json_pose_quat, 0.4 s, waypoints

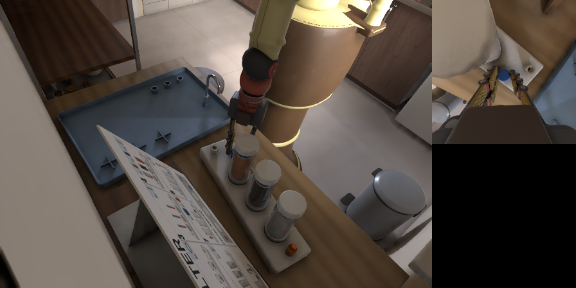R 479 225 68, 14 9 -99, 55 -84 0, 30. Base. Camera 873 583 720, -42 -48 -77, -81 58 8
{"arm": {"position": [0.479, 0.225, 0.068], "rotation": [0.022, -0.955, -0.284, -0.081], "gripper": 0.030}, "base": [0.000, 0.000, 0.000]}

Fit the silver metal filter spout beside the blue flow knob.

{"arm": {"position": [0.479, 0.224, 0.072], "rotation": [0.022, -0.955, -0.284, -0.080], "gripper": 0.041}}
